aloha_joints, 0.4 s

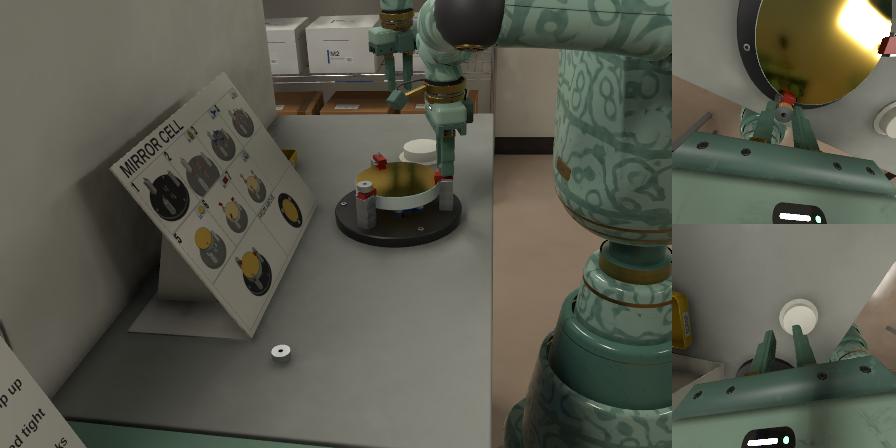R joints 88 74 -82 122 -127 112 86, 383 -336 158, 0 1 -100, -96 -27 0, 24. L joints 107 4 -111 107 118 -80 124, 347 -31 103, 0 0 -100, 2 -100 0, 24. Torso joints 368. Base. Camera 553 1043 587, -1 -88 -48, -100 5 -8
[1.860, 0.077, -1.935, 1.872, 2.062, -1.401, 2.164, 0.22, 1.540, 1.285, -1.430, 2.131, -2.223, 1.953, 1.502, 0.22, 0.368, 0.000, 0.000, 0.000]

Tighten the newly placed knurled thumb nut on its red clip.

[1.746, 0.111, -1.830, 1.873, 2.035, -1.563, 1.379, 0.00, 1.539, 1.284, -1.431, 2.131, -2.224, 1.953, 1.505, 0.22, 0.369, 0.000, 0.000, 0.001]
